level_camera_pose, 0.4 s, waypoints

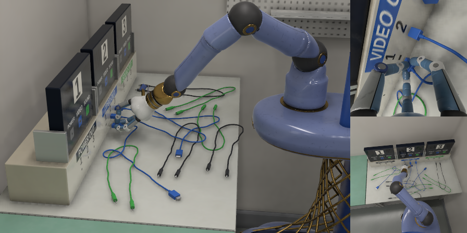R -184 798 1655, -75 63 21, 60 78 -17, 10, tips 0 -7 141, 15 3 144, -17 3 144. Base. Camera 1645, 0 42 91, 100 -1 0
R454700664425563521560578483010t500500500i500500500m500500500 B500500500

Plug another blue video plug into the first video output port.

R453699664419557515556582490000t500501499i485498493m515497493
